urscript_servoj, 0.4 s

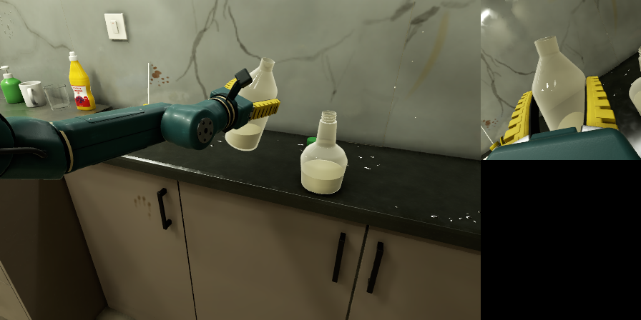R joints 8 -5 5 83 0 7 20, 522 -137 202, 99 -14 0, -14 -93 -33, 78. Torso joints 530. Camera -112 -379 391, 81 37 -46, 40 -91 -2
servoj([0.1445, -0.0907, 0.0854, 1.4480, -0.0080, 0.1248, 0.3428])
rq_move(37)
set_torso([0.530])

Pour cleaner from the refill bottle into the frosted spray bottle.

servoj([0.1842, -0.0426, 0.0941, 1.4170, -0.0153, 0.1047, 0.6542])
rq_move(64)
